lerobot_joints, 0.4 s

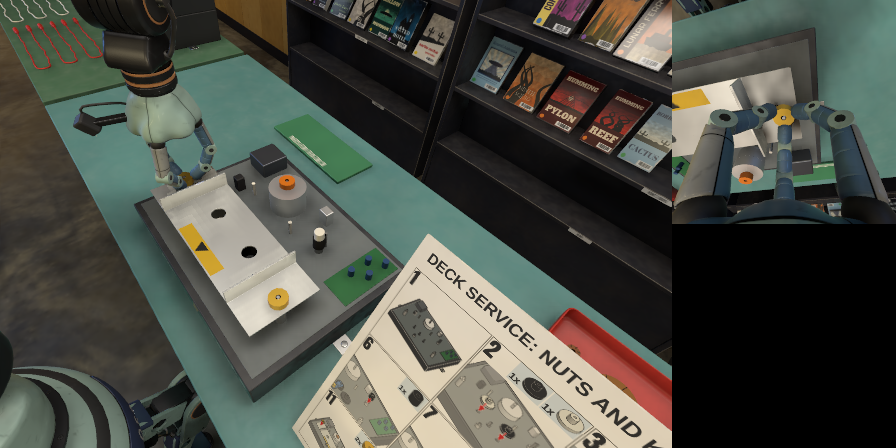R joints -32 -3 126 -8 47 -7, 279 176 909, 0 0 -100, 72 69 0, 19, tips 0 -18 145, 15 9 145, -14 9 145. Torso joints 155. Base. Camera 138 -286 1295, 49 45 -75, 72 -69 6
{"j1.pos": -32.2, "j2.pos": -2.8, "j3.pos": 126.0, "j4.pos": -8.1, "j5.pos": 47.3, "j6.pos": -6.7, "grip.pos": 13, "thumb_x.pos": 0.0, "thumb_y.pos": -18.0, "thumb_z.pos": 145.0, "index_x.pos": 15.2, "index_y.pos": 9.1, "index_z.pos": 144.7, "middle_x.pos": -14.0, "middle_y.pos": 9.1, "middle_z.pos": 144.8, "t1.pos": 155.0, "forward.pos": 0.0, "left.pos": 0.0, "turn_left.pos": 0.0}

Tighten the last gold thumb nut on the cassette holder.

{"j1.pos": -32.2, "j2.pos": -2.8, "j3.pos": 126.0, "j4.pos": -8.1, "j5.pos": 47.3, "j6.pos": -6.6, "grip.pos": 19, "thumb_x.pos": 0.0, "thumb_y.pos": -21.4, "thumb_z.pos": 145.2, "index_x.pos": 17.5, "index_y.pos": 11.2, "index_z.pos": 144.9, "middle_x.pos": -16.9, "middle_y.pos": 10.6, "middle_z.pos": 144.9, "t1.pos": 155.0, "forward.pos": -0.1, "left.pos": -0.1, "turn_left.pos": 0.0}
